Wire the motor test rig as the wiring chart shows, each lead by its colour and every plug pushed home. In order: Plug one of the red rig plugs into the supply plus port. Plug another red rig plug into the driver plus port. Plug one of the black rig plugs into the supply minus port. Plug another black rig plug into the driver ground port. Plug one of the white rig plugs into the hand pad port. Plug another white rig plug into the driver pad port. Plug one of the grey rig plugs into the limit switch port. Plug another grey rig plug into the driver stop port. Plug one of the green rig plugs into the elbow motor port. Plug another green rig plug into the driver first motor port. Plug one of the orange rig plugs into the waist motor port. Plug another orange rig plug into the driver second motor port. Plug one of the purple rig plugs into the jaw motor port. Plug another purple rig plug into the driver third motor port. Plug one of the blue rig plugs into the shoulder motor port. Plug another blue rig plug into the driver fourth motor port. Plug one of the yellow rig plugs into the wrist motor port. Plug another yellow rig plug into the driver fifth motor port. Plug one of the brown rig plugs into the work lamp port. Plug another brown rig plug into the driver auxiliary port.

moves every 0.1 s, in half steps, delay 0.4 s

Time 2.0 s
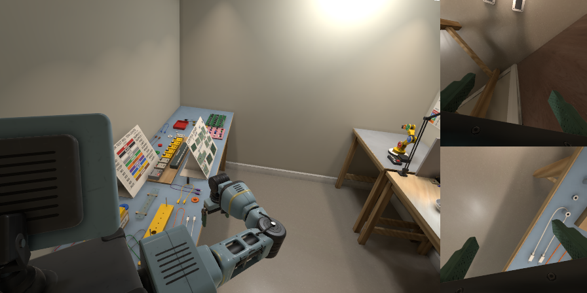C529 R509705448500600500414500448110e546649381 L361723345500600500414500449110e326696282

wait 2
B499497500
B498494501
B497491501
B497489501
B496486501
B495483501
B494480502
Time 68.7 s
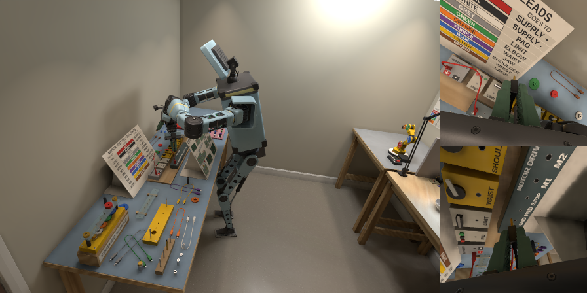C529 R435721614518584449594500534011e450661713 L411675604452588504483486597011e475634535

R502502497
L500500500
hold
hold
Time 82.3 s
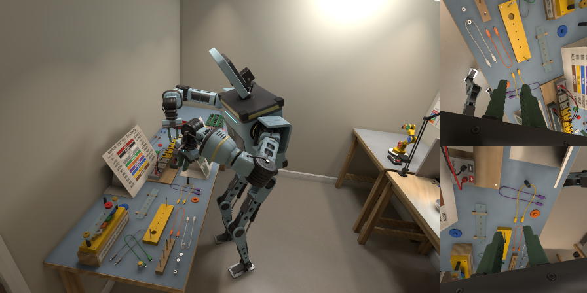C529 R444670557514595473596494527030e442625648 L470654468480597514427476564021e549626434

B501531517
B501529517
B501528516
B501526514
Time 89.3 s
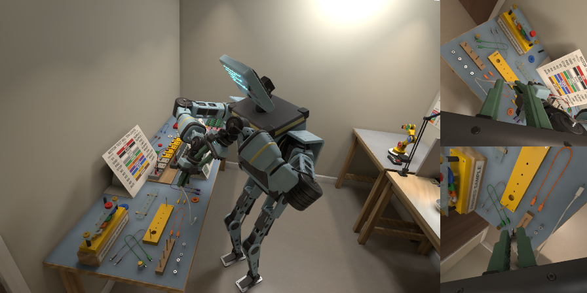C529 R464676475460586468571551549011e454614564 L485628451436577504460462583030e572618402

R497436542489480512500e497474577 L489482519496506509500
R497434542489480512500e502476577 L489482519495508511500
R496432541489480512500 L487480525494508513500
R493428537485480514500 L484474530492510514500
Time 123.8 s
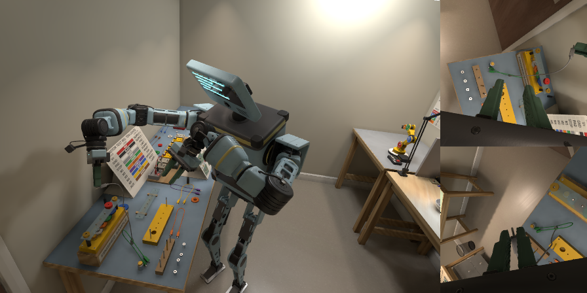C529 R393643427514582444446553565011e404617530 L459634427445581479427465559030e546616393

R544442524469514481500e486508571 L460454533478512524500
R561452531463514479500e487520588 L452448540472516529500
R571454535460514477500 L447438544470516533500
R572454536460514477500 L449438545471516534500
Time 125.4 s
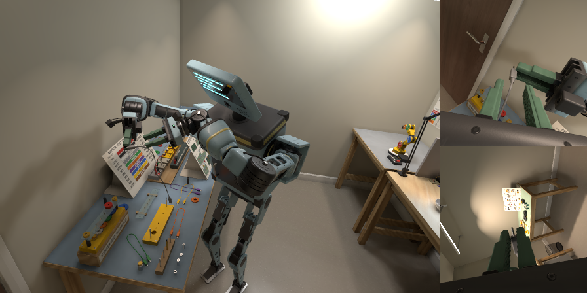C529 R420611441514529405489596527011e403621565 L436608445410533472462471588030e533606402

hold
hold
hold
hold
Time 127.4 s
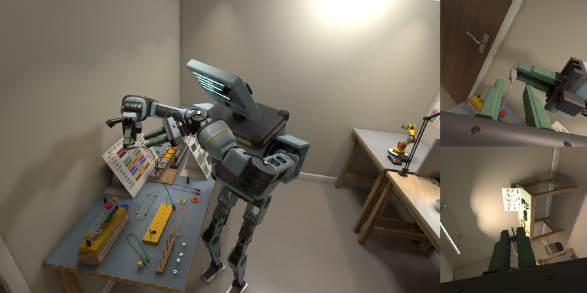C529 R420611441514529405489596527011e403621565 L436608445410533472462470588030e534606402

hold
hold
hold
hold
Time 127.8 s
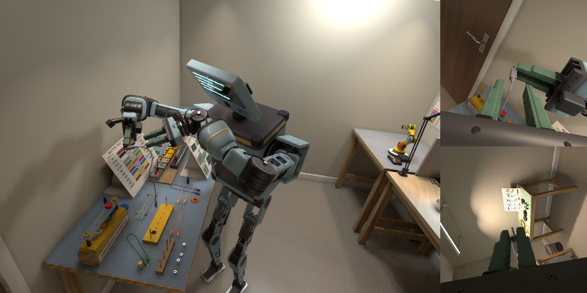C529 R420611441514529405489596527011e403621565 L436608445410533472462470588030e534606402

hold
hold
hold
hold
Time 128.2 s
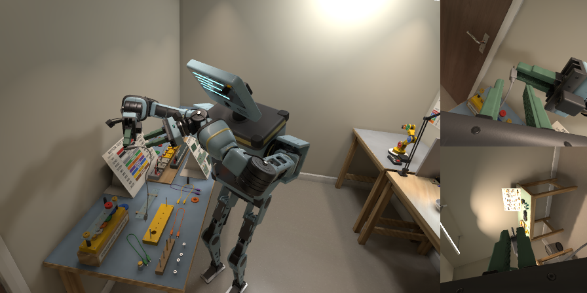C529 R420611441514529405489596527011e403621565 L436608445410533472462470588030e534606402

hold
hold
hold
hold
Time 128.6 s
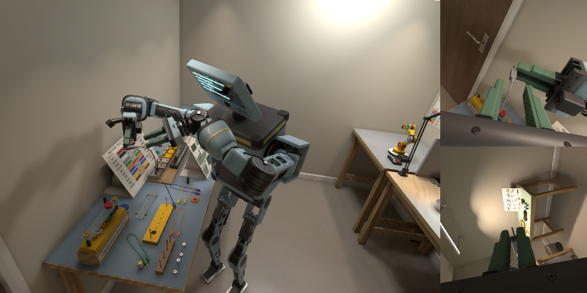C529 R420611441514529405489596527011e403621565 L436608445410533472462470588030e534606402

hold
hold
hold
hold
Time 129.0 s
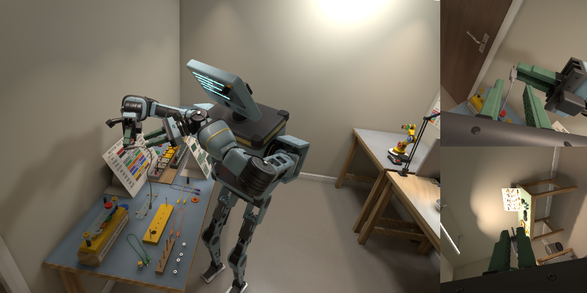C529 R420611441514529405489596527011e403621565 L436608445410533472462470588030e534606402

hold
hold
hold
hold
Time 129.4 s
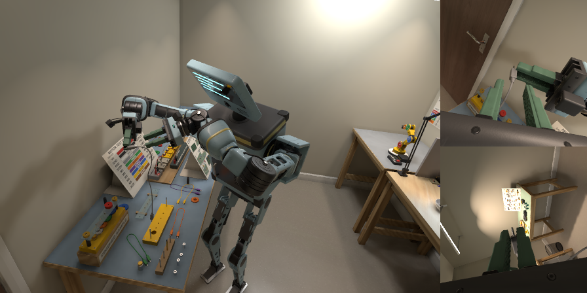C529 R420611441514529405489596527011e403621565 L436608445410533472462470588030e534606402

hold
hold
L498500499
L492502497497500500500
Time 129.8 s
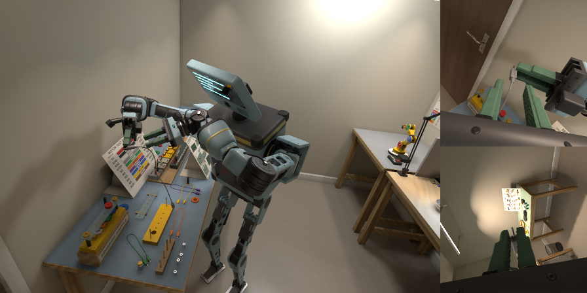C529 R420611441514529405489596527011e403621565 L436608445410533472462470588030e534606402

L483506493496500499500
L471508489496500499500
L466508486494500498500
L468510487
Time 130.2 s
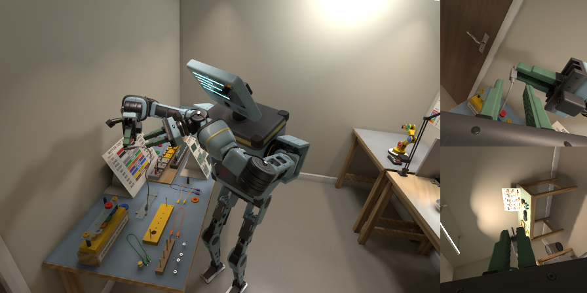C529 R420611441514529405489596527011e403621565 L436608445410533472462471588030e533606402

L473508490498500499500
L480506493498500499500
L489502495498500499470
L497500498500500500500
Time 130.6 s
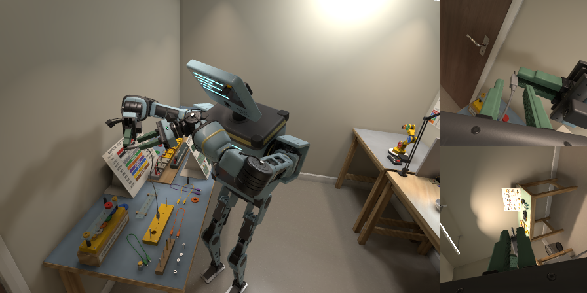C529 R419611441514529405489596527011e403621565 L429610442410533471462475589030e531607404

hold
hold
R500500500500500500521
hold
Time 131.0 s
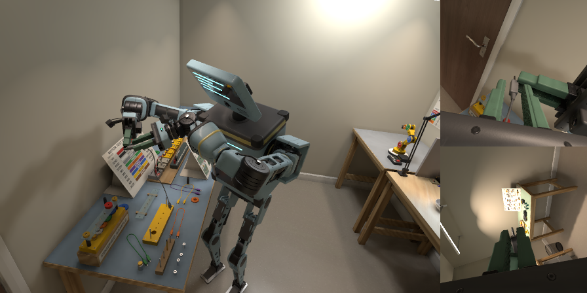C529 R420611441514529405489596527011e403621565 L426610442410533471462476589012e529608405

hold
hold
R499498502
R498496510
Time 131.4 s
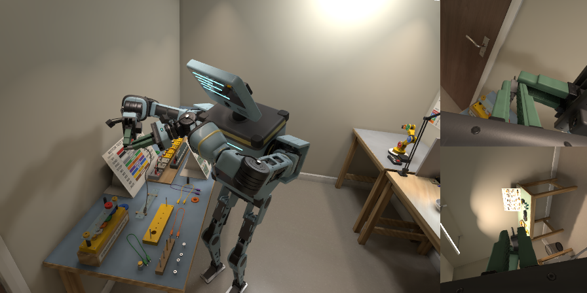C529 R420611441514529405489596527028e403621565 L426610441410533471462475589011e530608405

R495494524
R494498540503500500500
R490506549508500496500
R485528546519500491500e509500536
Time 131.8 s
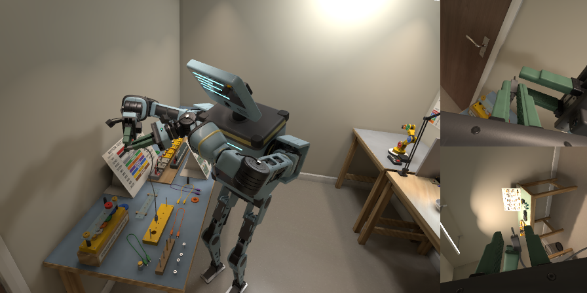C529 R419611442514529405489596527032e403621566 L426610441410533471462475589011e530608405

R483554535528502485500e506498519
R482580522537502482500e500502503
R482598512545502478500
R483606507548502477500
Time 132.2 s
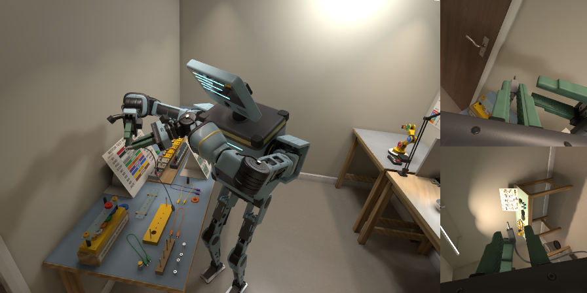C529 R417613452515534407492594534032e404621574 L426610442410533471462475589011e530608405

R484606508548502477500
R489604509548502477500
R494602508548502477500e491502454
R512602504548502477500e491502447 L500500500
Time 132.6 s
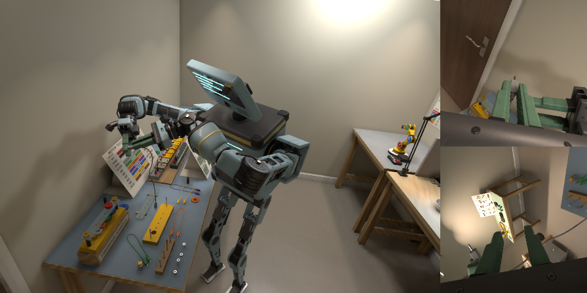C529 R414633455521558421506579560032e404623572 L426610441410533471462475589011e530608405

R533598499548502477500e492506438
R552596492547504479500e494512432
R564596489545504478500e497514424
R566592490542502478500
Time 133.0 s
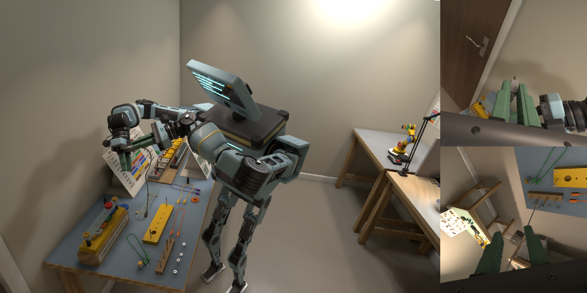C529 R413655457532577445519551584032e402624562 L426610442410533471462475589011e529608405

R559576490537502482500
R545556492528502488500
R531536495517500493500
R516518499508500496500
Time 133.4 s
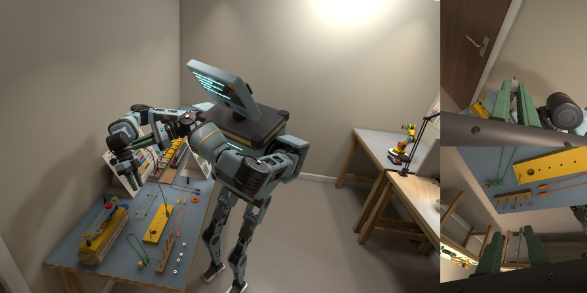C529 R426675455545585472526517595032e401627547 L426610441410533471462475589011e530608405

hold
R499500502500500500500
hold
hold
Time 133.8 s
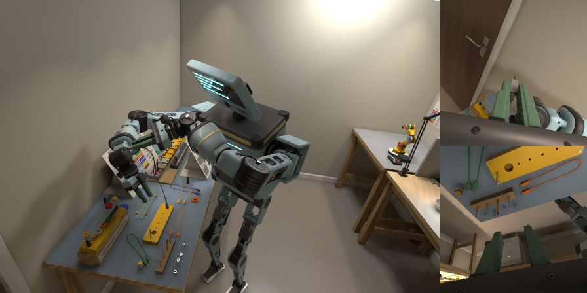C529 R433684453551585485528501596032e402631538 L426610441410533471462475589011e530608405

hold
hold
hold
hold
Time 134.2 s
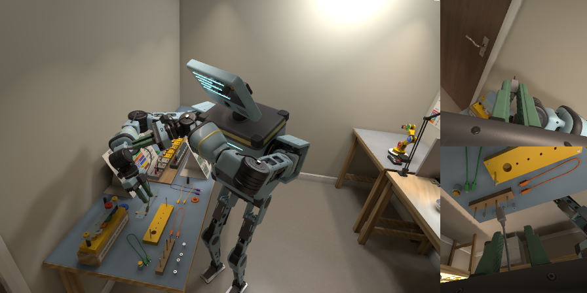C529 R433684454551585485528501596032e402631538 L426610441410533471462475589011e530608405

hold
hold
hold
hold
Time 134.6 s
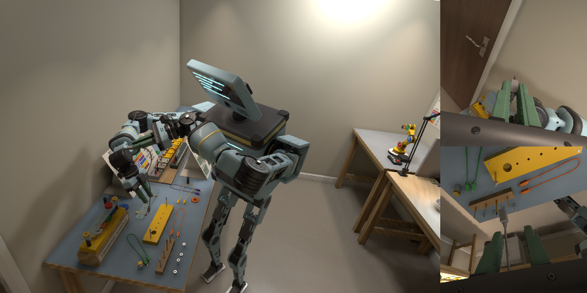C529 R433684454551585485528501596032e402631538 L426610441410533471462475589011e530608405

hold
hold
hold
hold
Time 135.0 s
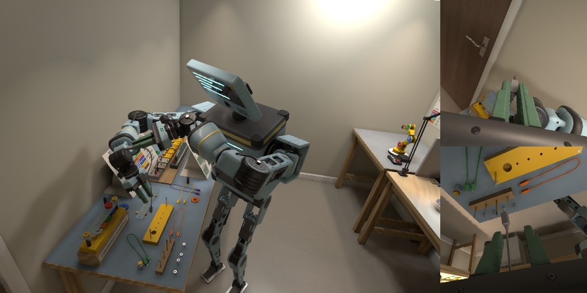C529 R433684454551585485528501596032e402631538 L426610441410533471462475589011e530608405

hold
hold
hold
hold
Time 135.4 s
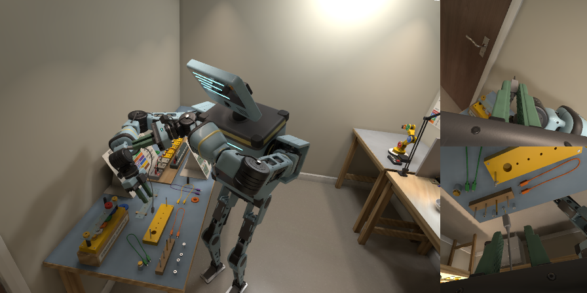C529 R433684454551585485528501596032e402631538 L426610441410533471462475589011e530608405

hold
hold
hold
hold
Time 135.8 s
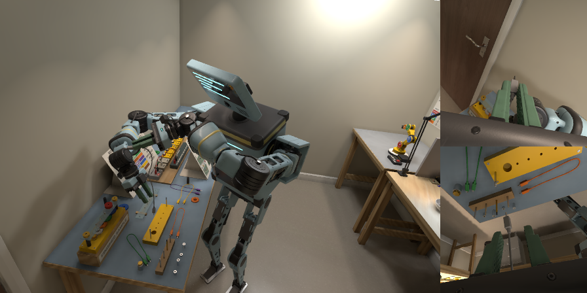C529 R433684454551585485528501596032e402631538 L426610441410533471462475589011e530608405

hold
hold
hold
hold
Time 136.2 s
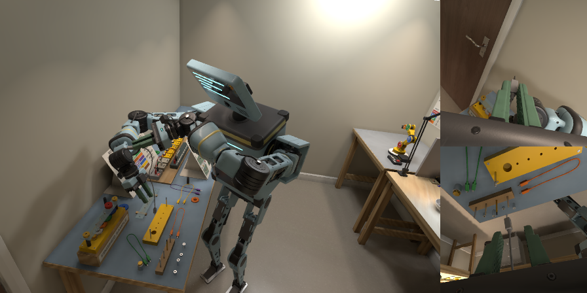C529 R433684454551585485528501596032e402631538 L426610441410533471462475589011e530608405

hold
hold
hold
hold
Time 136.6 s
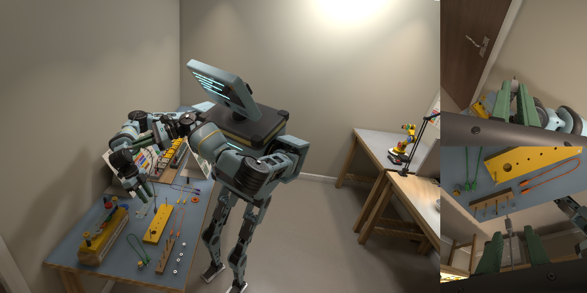C529 R433684454551585485528501596032e402631538 L426610441410533471462475589011e530608405

hold
hold
hold
hold
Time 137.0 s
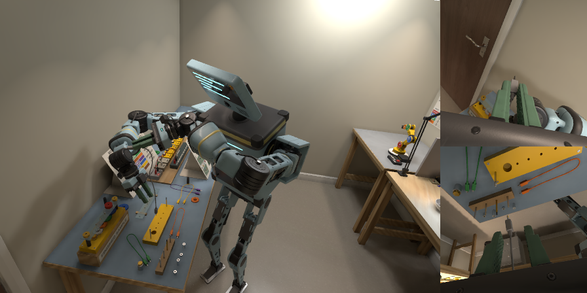C529 R433684454551585485528501596032e402631538 L426610441410533471462475589011e530608405

hold
hold
hold
hold
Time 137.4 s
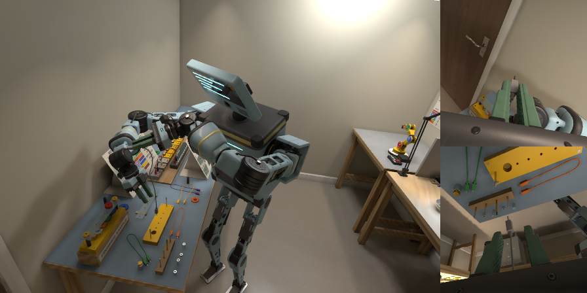C529 R433684454551585485528501596032e402631538 L426610441410533471462475589011e530608405

hold
hold
R507508493500496500500
R516518487499492502500
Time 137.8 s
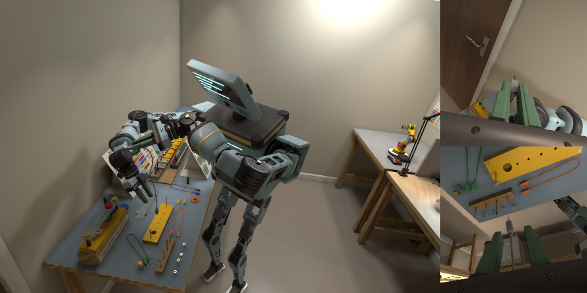C529 R433684454551585485528501596032e402631538 L426610441410533471462475589011e530608405

R527528480498488503500
R532534479496486502500e507510466
R530534482496488502500
R524530487
R516520494499498502500
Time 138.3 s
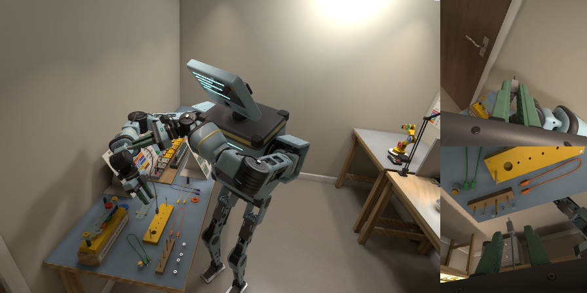C529 R435687452551585486524501597032e402633534 L426610441410533471462475589011e530608405

R511512498
hold
hold
R500500500500500500468
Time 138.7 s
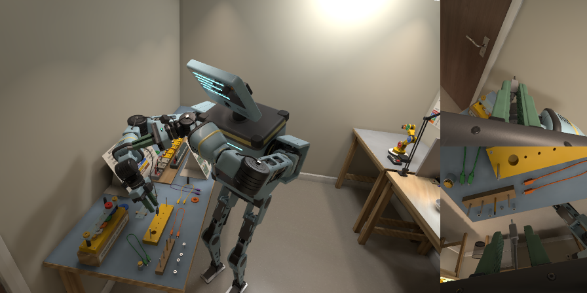C529 R441694448550586488517503598032e404635530 L426610441410533471462475589011e530608405

hold
hold
hold
hold
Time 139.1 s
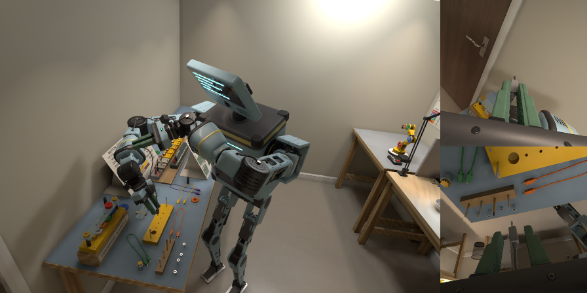C529 R442694448550586488517504599032e404635529 L426610441410533471462475589011e530608405

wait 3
B500499498
B499497491
B499494482
B498491472
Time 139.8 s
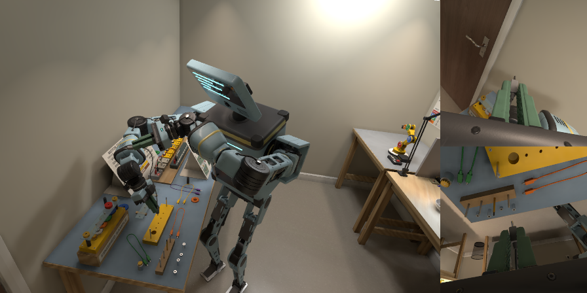C529 R442694448550586488517504599011e404635529 L426610441410533471462475589011e530608405

B497488463
B496486454
B495483446
B495481439
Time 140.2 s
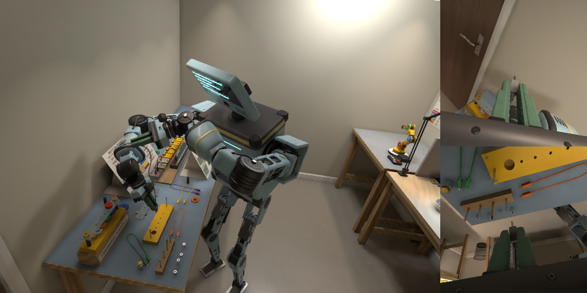C529 R437694455549586486521504598011e403635538 L422610449409533475466475591011e523608407

B494479434
R499500502 B493478429
B493476424
B493475421
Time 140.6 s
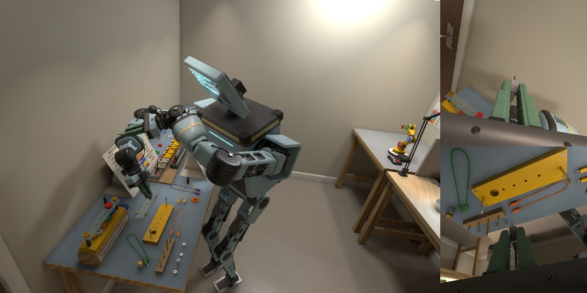C529 R425694477547586478536504593011e404635565 L408610474406533490481475595011e502608417

B493475419
B492475419
B492475419
B492475420
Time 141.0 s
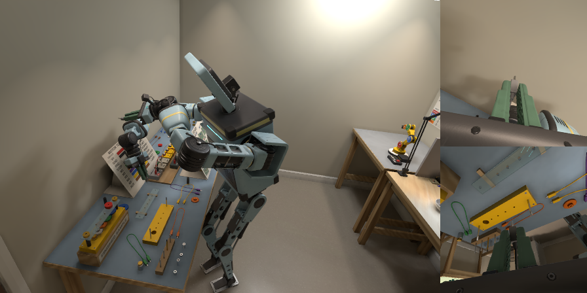C529 R414694513541586468556504582011e413635603 L397610513406533511503475597011e475608437

B493476423
B494477427
B494479432
B495481439
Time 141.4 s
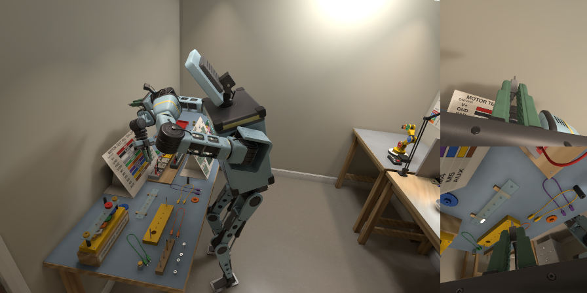C529 R411694553532586459575504566011e432635640 L395610558412533533526476593011e452608464

B495483445
B496485452
B497487461
B498490470
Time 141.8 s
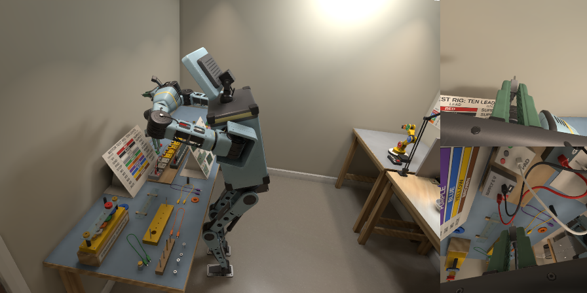C529 R416694587523586454587504550011e455635668 L401610595420533551544476586011e438608491

B498494480
B499497489
hold
hold
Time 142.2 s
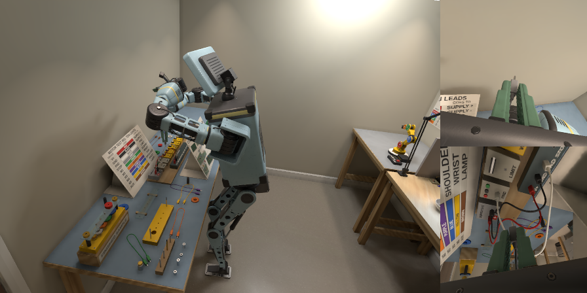C529 R423694606517586451592504539011e471635682 L409610616427533560555476580011e433608509

hold
hold
hold
R504500515500496500500 L502518497495498497500
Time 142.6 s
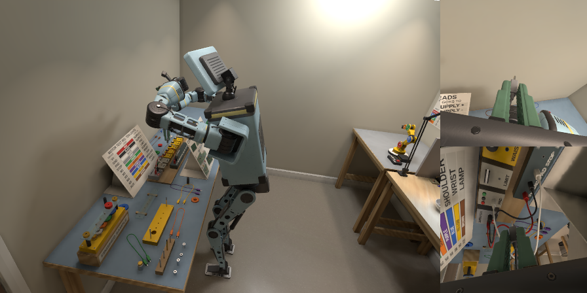C529 R424694609516586451593504537011e474635683 L410610618428533561556475579011e432608511

R507500532501490498500 L505540493490494490500
R512500555500484497500 L510570492484492484500
R516500575500478497500 L515594489477488477500
R521502588501474496500e522496521 L516612484472486473500
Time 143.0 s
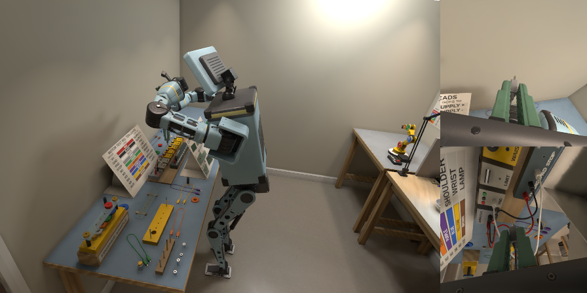C529 R424694610517586451592504538011e474635684 L410612618428535561556476580011e432608511

R520504593502472494500e519494518 L517618483471484472500
R517518580501474496500e514504512 L516618484475486477500
R516538565502478497500 L512618486479490481500
R510564541501486498500 L509614491486494488500
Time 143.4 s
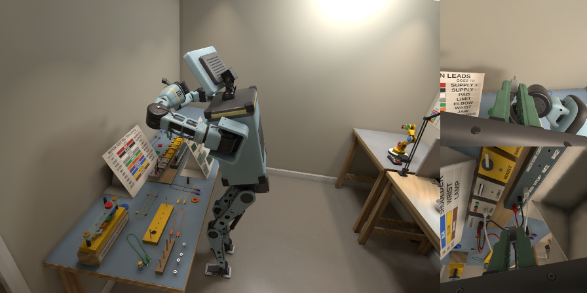C529 R428695625525585454586502552011e479635688 L413631616431554548546481587011e432612515

R506586516 L505610493495496494500
R508588496500498500500 L506594492
R512574479e494528488 L509574484498500499500
R521554466502500501500 L514550476
